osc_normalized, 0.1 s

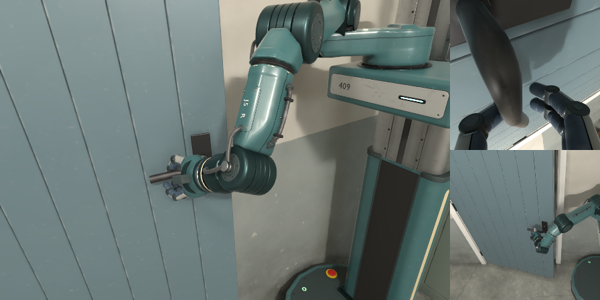R 578 -96 1007, 30 -87 -39, 12 45 -89, 9, tips 0 -12 122, 10 11 123, -10 11 123. Camera 685 402 1296, -39 -82 -43, -89 45 -6

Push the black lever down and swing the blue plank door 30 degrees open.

[0.031, 0.094, 0.000, 0.072, -0.038, -0.017, 0.83, 0.000, 0.000, 0.000, 0.000, 0.000, 0.000, 0.000, 0.000, 0.000]
